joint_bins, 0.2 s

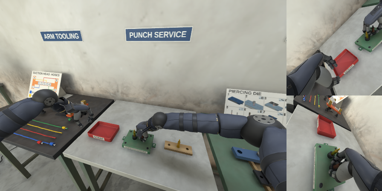R joints 93 21 -105 92 -111 44 -142, 570 37 47, 1 0 -100, 72 70 0, 19, tips 17 30 124, 21 63 125, 4 65 125, -13 58 122, -27 60 110. L joints 66 68 -51 102 80 -71 8, 556 341 162, 0 0 -100, -93 38 0, 30, tips 15 -24 124, 24 -70 126, 6 -69 125, -10 -40 66, -21 -39 60. Torso joints 658. Base. Camera 141 6 549, 89 5 -46, 6 -100 0

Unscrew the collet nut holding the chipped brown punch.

128 126 128 128 124 132 139 10 128 124 129 128 130 129 128 130 128 128 128 128 128 128 128 128 128 128 128 128 128 128 81 128 128 128 128 128 128 128 128 128 128 128 128 128 128 128 128 128 128 128
